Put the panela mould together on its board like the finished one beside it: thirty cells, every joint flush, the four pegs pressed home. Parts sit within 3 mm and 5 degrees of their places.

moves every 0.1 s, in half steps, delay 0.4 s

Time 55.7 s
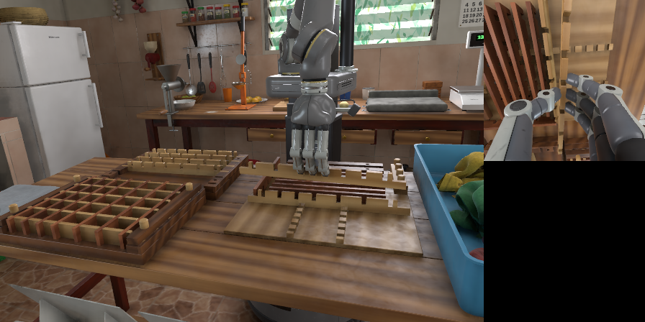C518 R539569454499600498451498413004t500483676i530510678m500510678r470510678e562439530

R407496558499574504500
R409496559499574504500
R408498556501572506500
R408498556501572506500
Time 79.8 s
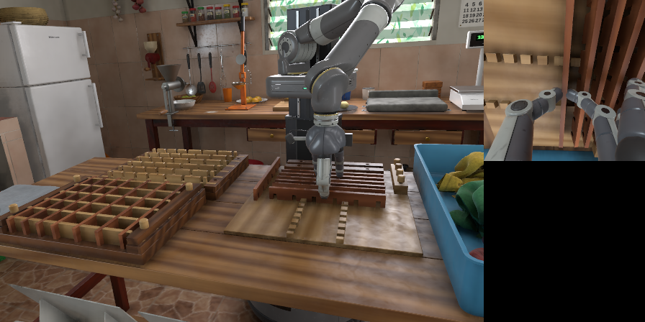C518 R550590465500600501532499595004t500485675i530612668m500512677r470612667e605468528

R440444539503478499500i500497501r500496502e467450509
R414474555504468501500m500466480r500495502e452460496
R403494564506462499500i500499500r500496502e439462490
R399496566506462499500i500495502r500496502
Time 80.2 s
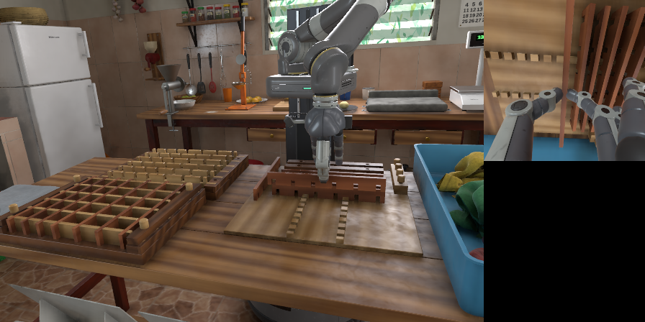C518 R549578465500600500531500595004t500486675i530607671m500512678r470605672e604460532

R399496566504462501500i500494503r500495502
R400496565504462501500
R399496566506462502500i500495502
R399496566504462501500
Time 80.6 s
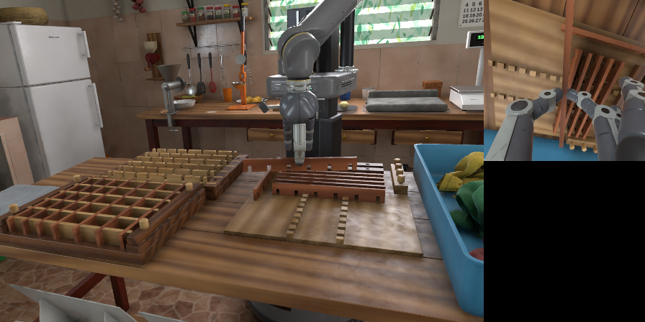C518 R532570476500600502508498600004t500486675i530603673m500512678r470600674e594450532

R401498566504462501500
R399498566505462503500
R401498566505462503500
R401500566503464502500
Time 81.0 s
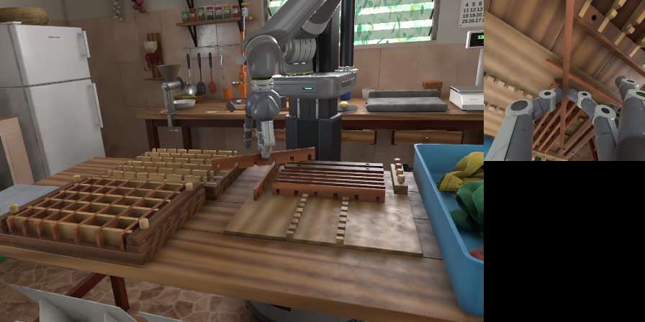C518 R510569491499600505479495598004t500486675i530597676m500512678r470595676e578442531

R400500567502462504500
R399500566504462505500
R401502566504462505500
R400502565502462504500
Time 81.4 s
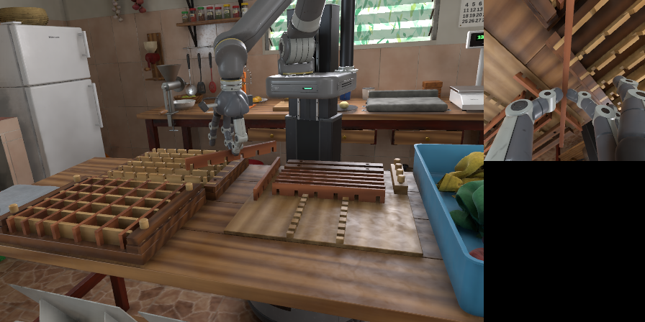C518 R488569505496600508451491587004t500486675i530594676m500512678r470595676e561438531

R400502567502462504500
R400504567502462504500e421500523
R404504565502464504500
R407504562502464504500
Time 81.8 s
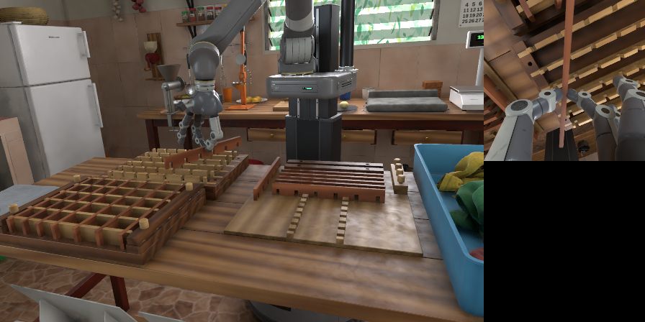C518 R465570520491599508428488569004t500486675i530594676m500512678r470595676e543436533

R428514548501472506500
R461526529501486503500
R485522511499494502500
R496510502
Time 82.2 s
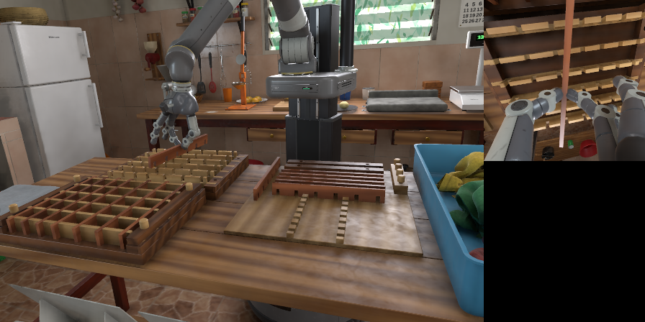C518 R443571534487599507412486545004t500486675i530594676m500512678r470595676e524435539

hold
hold
hold
hold
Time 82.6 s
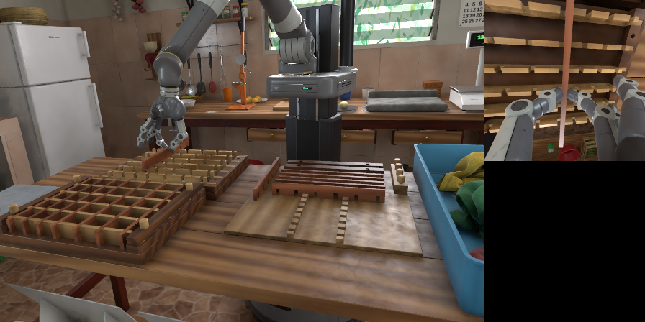C518 R432575541485599505406484531004t500486675i530594676m500512678r470595676e513437543

Ri500510495m500465480r500510495
Ri500514493r500514492
Ri500514492r500514492
Ri500513492r500513491
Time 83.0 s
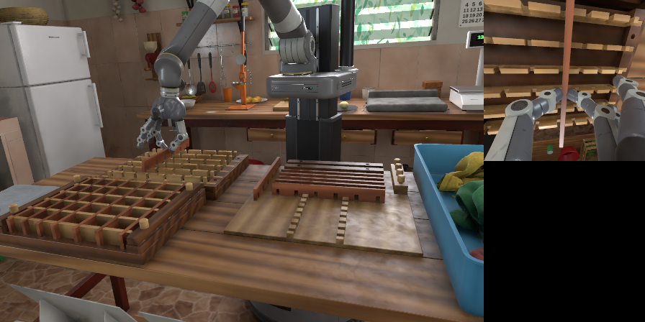C518 R432575542484599505406484531004t500486675i530594676m500512678r470595676e513437543

Ri500513491r500513491
Ri500513491r500511492
Ri500511491r500508494
Ri500508493r500506495
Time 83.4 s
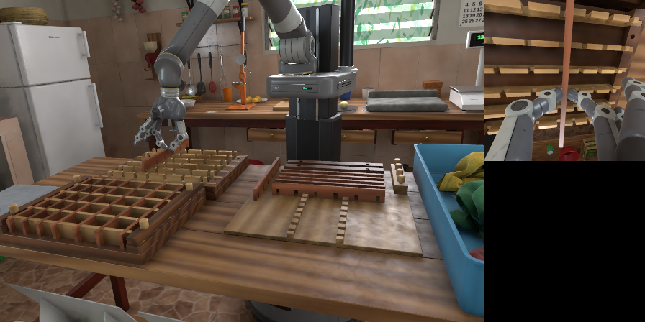C518 R432575542484599505407484532004t500486675i530608669m500512678r470609668e513437543

hold
hold
R498510499501500498500
R498518499499500497500
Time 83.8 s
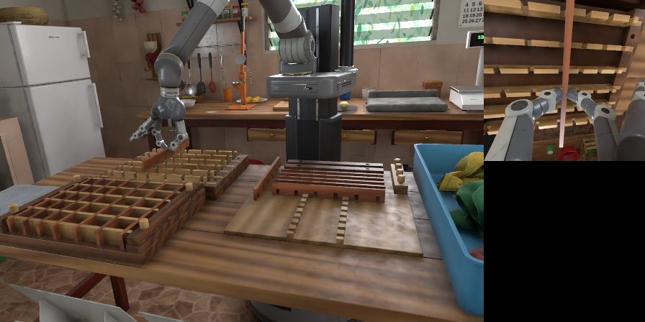C518 R432575542484599505407484532004t500486675i530623659m500512678r470622659e513437543

R499516497
R499506494
R498500492
R498500492
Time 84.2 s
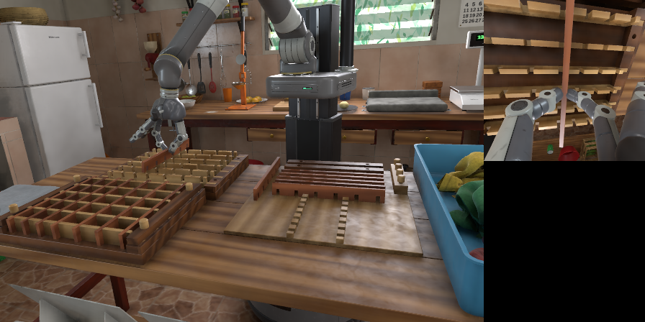C518 R432577541485599505406484531004t500486675i530624658m500512678r470624657e513438542

R499506497
R502512501
R502520501
R500524500
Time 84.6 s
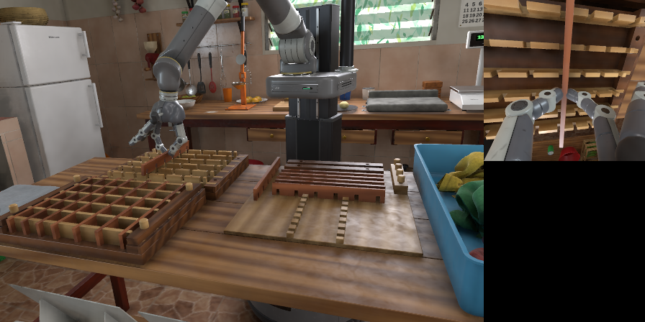C518 R432578540486599505406485532004t500486675i530624658m500512678r470624657e511439542

R503514499
R507506497
R509502497
R508504496499498497500
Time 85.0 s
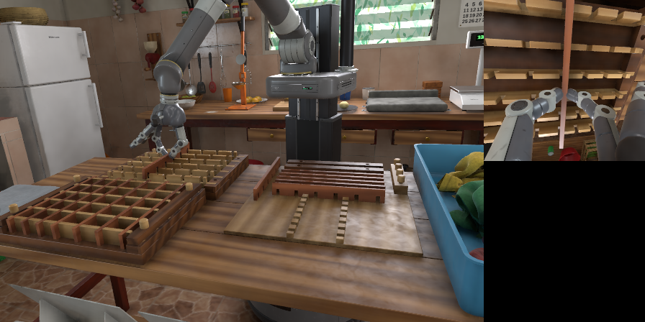C518 R432581541486599505406485532004t500486675i530624658m500512678r470624657e510441542

R500506500497500491500
R494512501494500484500
R493518503494500481500
R494520501494500484500
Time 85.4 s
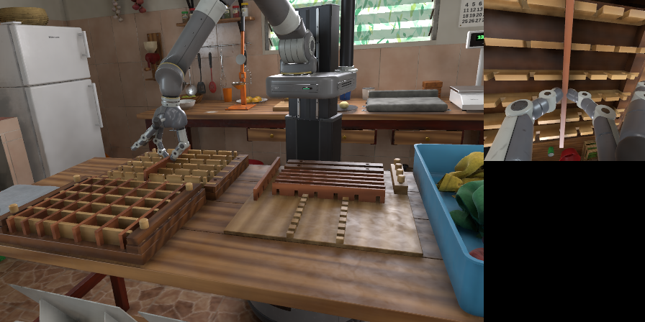C518 R433583540486599505406485531004t500486675i530624658m500513678r470624657e510441541

R497512501
hold
hold
hold
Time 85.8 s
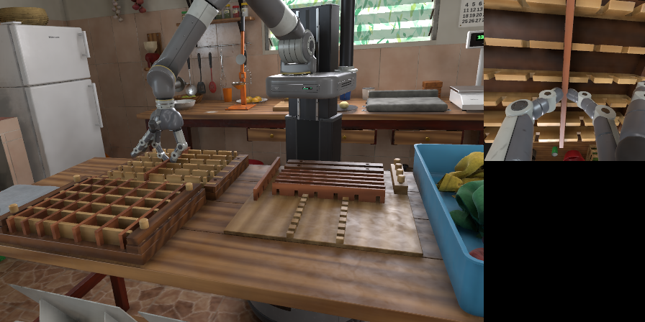C518 R432586541497600501405497532004t500486675i530624658m500513678r470624657e503444544

Rt500515493i500503497m500473486r500501499
Rt500505498i500501499m500490496
Rt500499500i500501500m500501500r500499500
Rt500498500m500502500r500499501
Rt500497500m500503500
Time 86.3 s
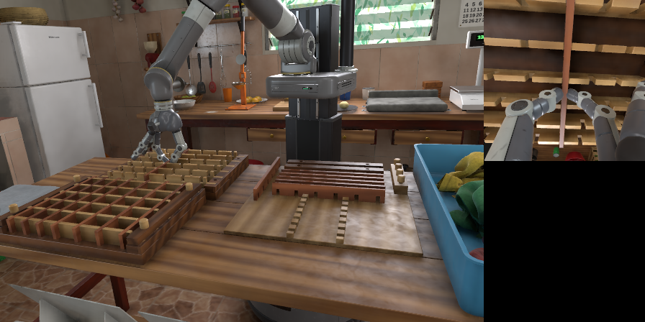C518 R432587541499600500405499532004t500486675i530624658m500513678r470625656e501445545

hold
Ri500500501
hold
R499498502t500499500i500500501m500501500
R499480502t500498501i500501499
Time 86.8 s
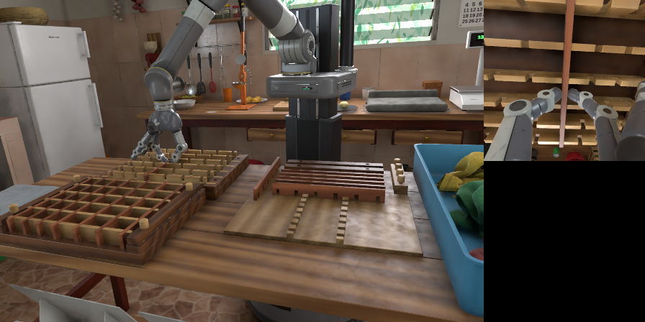C518 R432586540499600500405499531010t500483675i530624657m500516678r470624657e501445545

R503460499
R518448495501494498500r500501500
R538448490501486498500
R571464478500476500500t500499500
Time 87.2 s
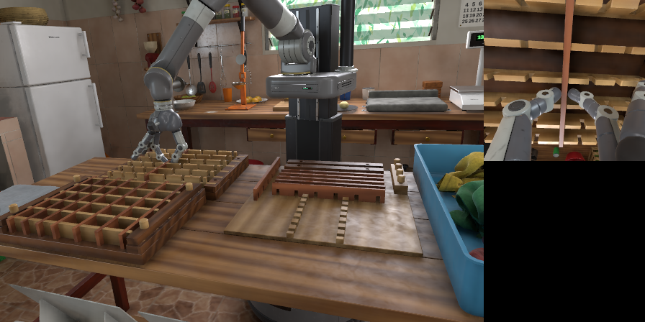C518 R432586541499600500405499532012t500482675i530623659m500517678r470624657e501445545

R602484468500466500500
R617496464501460498500
R617496464501460498500
R616496465501460498500
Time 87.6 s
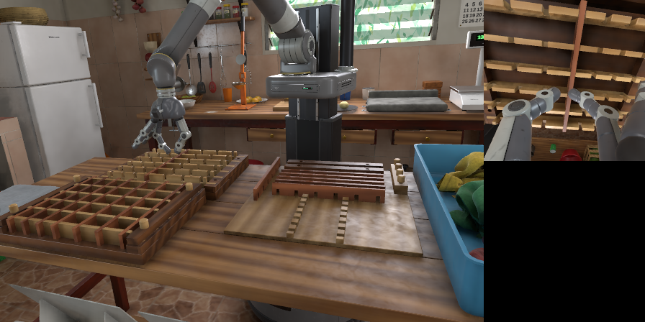C518 R438575539499600500403499524014t500481676i530624657m500518678r470625656e507438547

R617496464501460498500
R617498464501460498500
R616498465501460498500
R616498465501462498500
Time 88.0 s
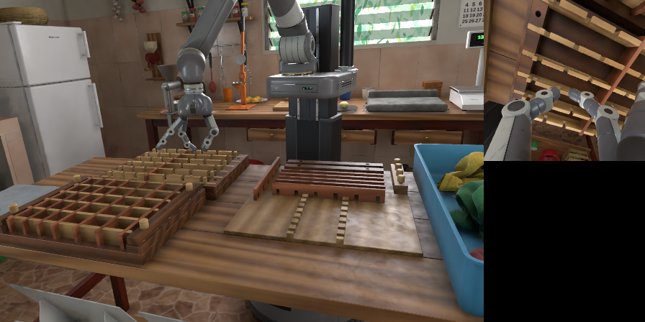C518 R463574531498600500400498495015t500480676i530624657m500518678r470625657e520427550

R616500465501462498500e557486502
R617502464501460498500e555488501
R615500463499460497500e551490503
R616502465499460497500
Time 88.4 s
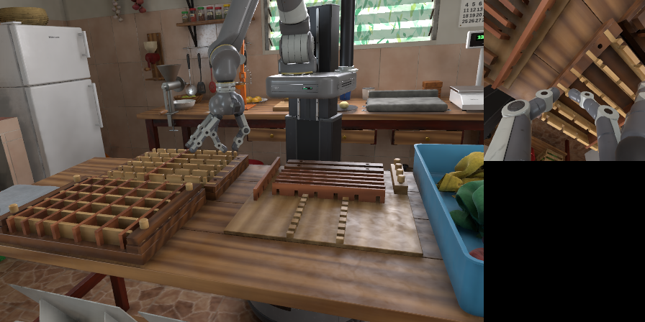C518 R489573524499600500407499464015t500480676i530624657m500518678r470625657e533421552

R616504465500460500500
R615502463500462500500
R617502464501462498500
R616504465499460497500
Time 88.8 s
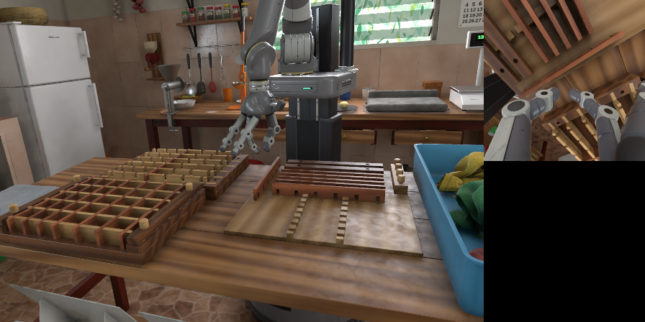C518 R515573516499600500422499438015t500480676i530624657m500518678r470625657e546418553

R613508466499460497500
R604518469501464498500
R587532472500470500500
R553542483498482499500
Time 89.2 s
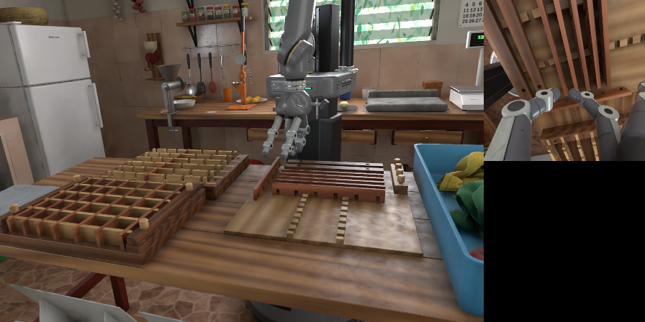C518 R541574508499600500444500417015t500480676i530624657m500518678r470625657e558418553

R519544496
R500528500
hold
hold
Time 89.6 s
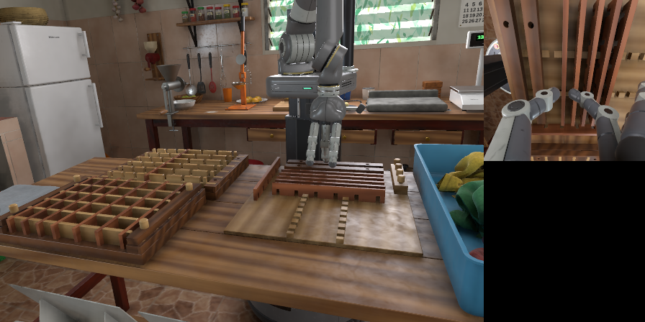C518 R562579502499600500467500406015t500480676i530624657m500518678r470625657e567422549

hold
hold
hold
R500518500
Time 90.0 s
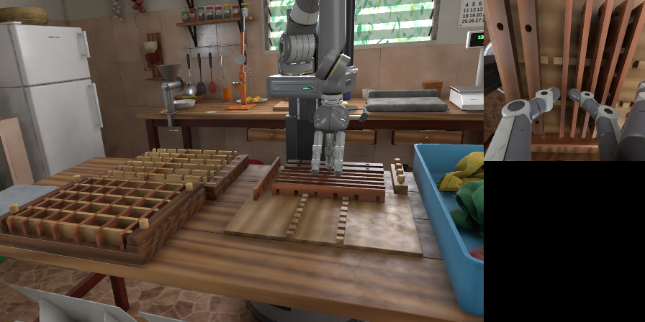C518 R563584502500600500468500405015t500480676i530624657m500518678r470625657e568426544

R499536502
R499534504
R501520506
Rm500502500
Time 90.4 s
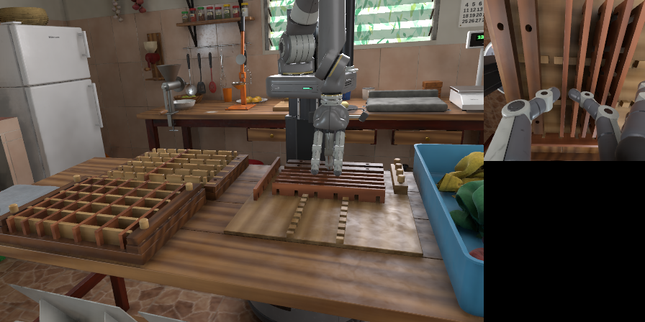C518 R563585502500600500468500405015t500480676i530624657m500518678r470625657e568426544

R499504502
Rm500503501
Rm500504501
Rt500504500m500499501
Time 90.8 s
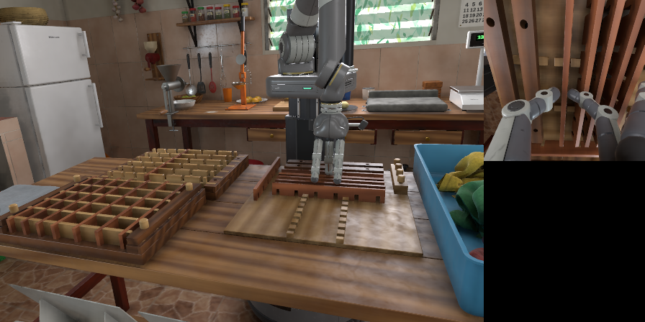C518 R563591503500600500468500405013t500480676i530624657m500516678r470625657e567430539

Rt500505500m500497501
hold
Rt500501500m500501500
R500502500t500508497i500497502m500488495r500497503
Rt500516492i500494505m500475487r500494506
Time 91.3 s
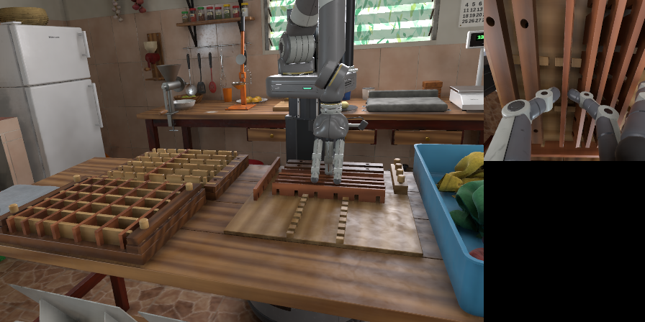C518 R563591503500600499468499405012t500480676i530624657m500516677r470625657e567430539

Rt500522489i500493506m500467482r500493506
R500500500i500492506m500468482r500492506
R500496500i500492506m500467482r500492506
R500480500i500492506r500492506
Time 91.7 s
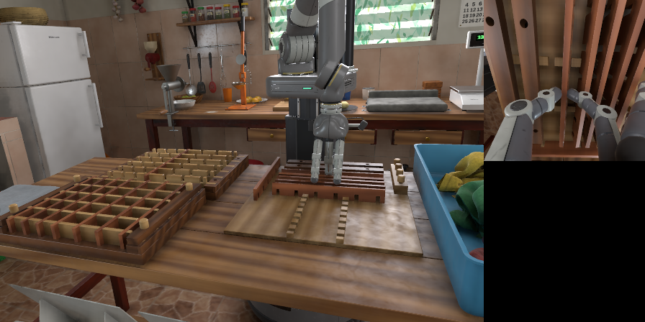C518 R563591503500600500468500405007t500483676i530624658m500514678r470625657e567430539

R501460503i500492505r500492505
R501444503i500492505r500492505
R494436501i500492505r500492505
R473432508500508500500i500492505r500492505
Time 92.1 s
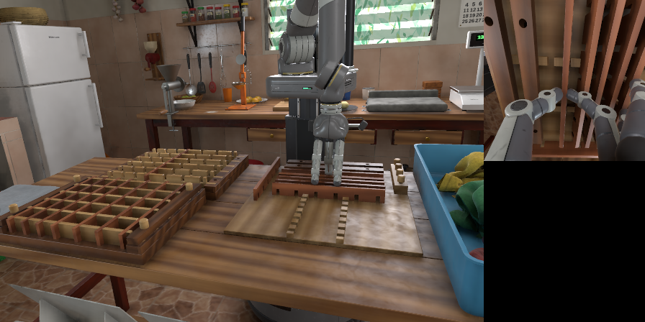C518 R563591502500600499468499405004t500485675i530614665m500512677r470615665e567430539

R444434518499518502500
R411458527499528502500
R390484533499536502500
R381496535499538502500
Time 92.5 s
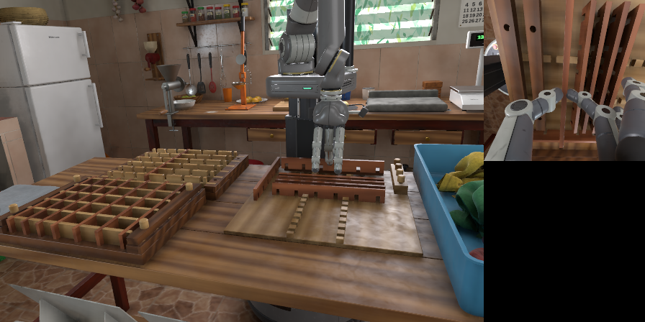C518 R563580503500600499468499405004t500486674i530605671m500512677r470605671e567422548

R380498537498538503500
R381496539498538503500e463498504
R380496537498536503500
R380498537497536505500
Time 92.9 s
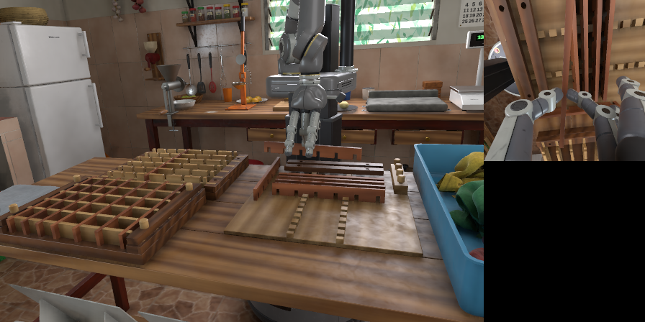C518 R545570508499600498449498414004t500486674i530599675m500512677r470600675e560416557

R380498537497538505500
R382498538499538504500
R380498537499538504500
R380500537498538506500
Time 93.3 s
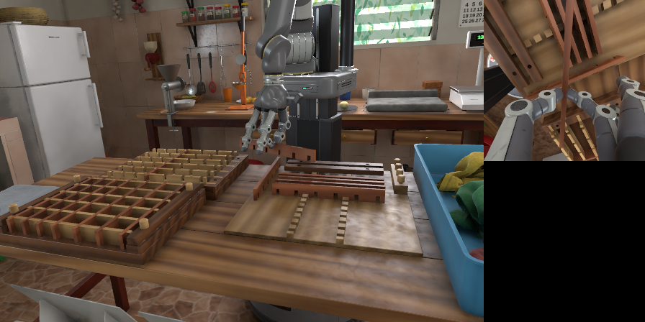C518 R518569516497600497427495432004t500486674i530599675m500512677r470600675e550415558

R380500537498538506500
R382502538499538504500
R381502535499538504500
R381502535498538506500
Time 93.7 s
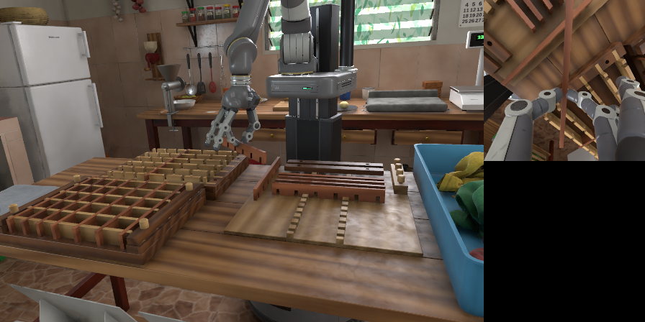C518 R492569524493600496410492456004t500486674i530599675m500512677r470600675e539417557

R383502536500536507500
R382504538501536506500e452542472
R381504535499538504500
R384504535501538506500
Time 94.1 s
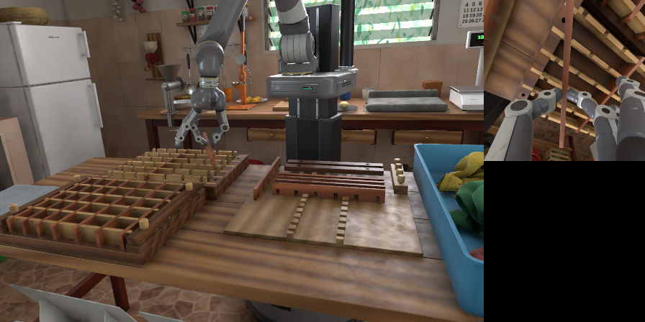C518 R465569532490599498402490484004t500486674i530599675m500512677r470600675e528422554

R392506533501534506500
R425520524499522504500
R460532512499512504500
R485522504
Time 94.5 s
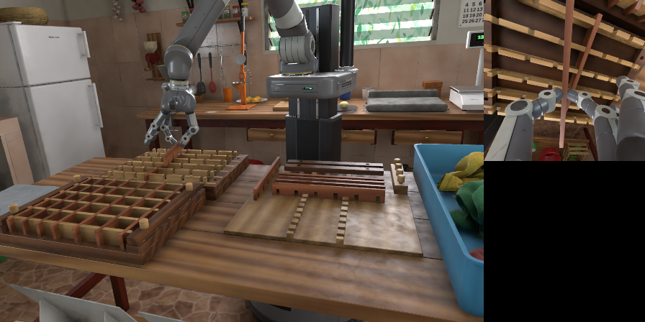C518 R439570540487599502402487513004t500486674i530599675m500512677r470600675e516431548

hold
hold
hold
Rt500519491i500508495m500466481r500508495
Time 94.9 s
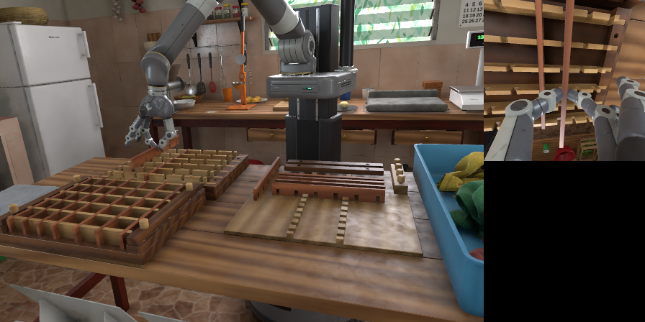C518 R421575545485599505406484531004t500486674i530599675m500512677r470600675e506441545

Ri500514492r500513492
Ri500513492r500513491
Ri500512491r500513491
Ri500505496r500513490
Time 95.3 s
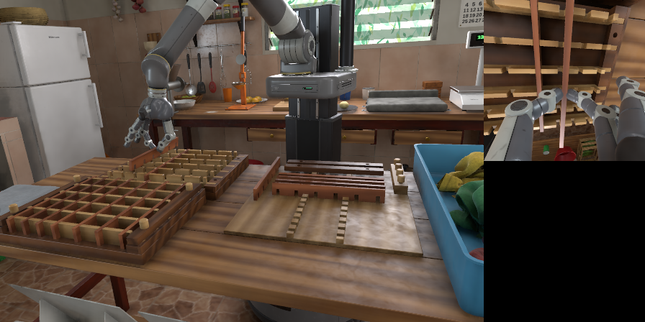C518 R421575545484599505406483531004t500486674i530599675m500512677r470600675e505441545

Rr500512490
Ri500505496r500508493
Ri500505496
hold
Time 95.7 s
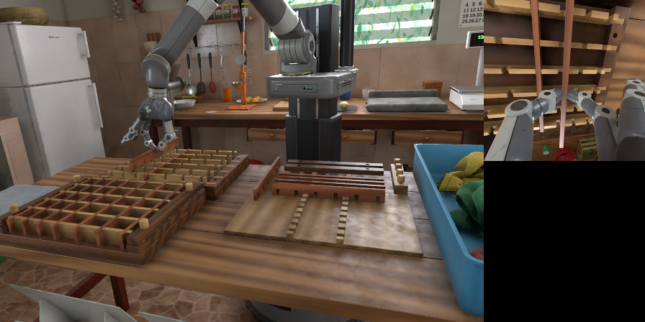C518 R421575545484599505406483531004t500486674i530612668m500512677r470614666e505441545

hold
R500510500499502497500
R501520498499502494500
R498516496
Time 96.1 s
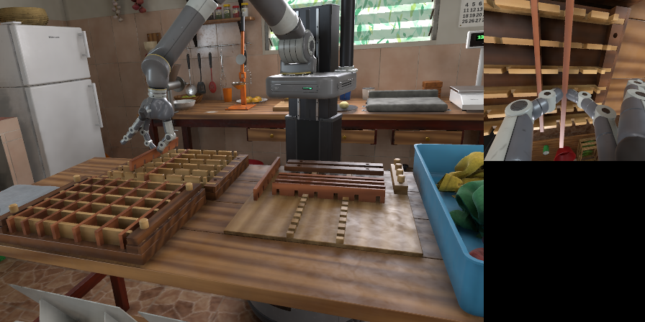C518 R421575545484599505406483531004t500486674i530614666m500512677r470626655e505441545

R497504493
R498504492
R497502493
R498506499
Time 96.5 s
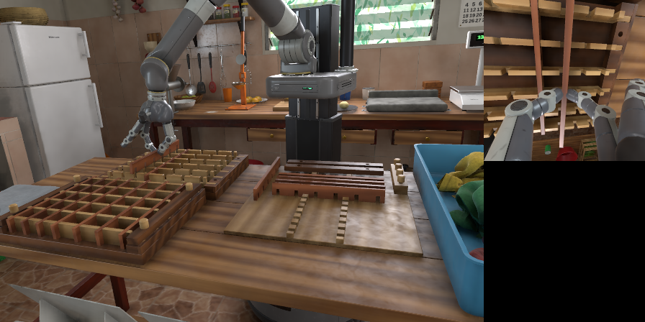C518 R421578545487599505406486532004t500486674i530615665m500512677r470626655e504443544

R501510503
R501518503
R502520501
R504514498
